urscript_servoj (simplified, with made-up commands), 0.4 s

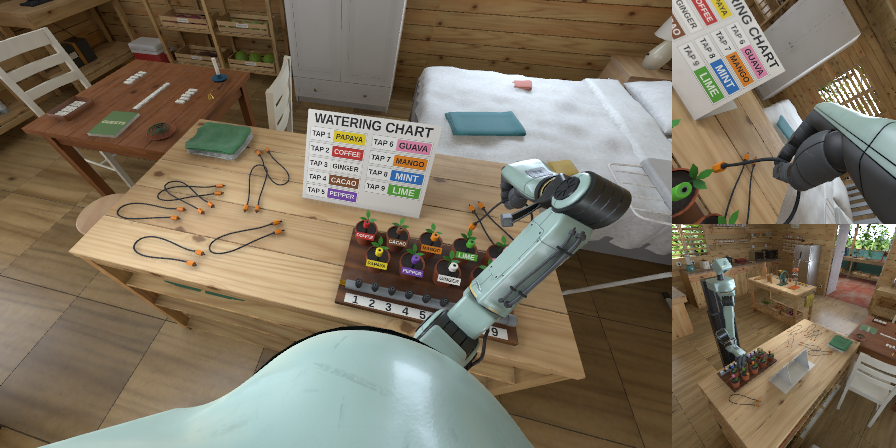R joints 36 35 112 29 -99 -42, 646 -284 1055, 31 -23 -92, 92 31 23, 0, tips 19 48 149, 23 61 150, 8 54 76, -13 52 68. Torso joints 575. Base. Camera 102 18 1548, 59 15 -79, 25 -97 0
servoj([0.6363, 0.6095, 1.9597, 0.5016, -1.7277, -0.7326])
rq_move(255)
set_thumb([0.019, 0.048, 0.149])
set_index([0.023, 0.061, 0.150])
set_middle([0.008, 0.054, 0.076])
set_ring([-0.013, 0.052, 0.068])
set_torso([0.575])
set_base([0.000, 0.000, 0.0000])

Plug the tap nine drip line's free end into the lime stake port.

servoj([0.6564, 0.6012, 2.0562, 0.4524, -1.7654, -0.6989])
set_thumb([0.020, 0.059, 0.145])
set_index([0.024, 0.051, 0.146])
set_middle([0.008, 0.055, 0.076])
set_base([0.000, 0.000, 0.0001])
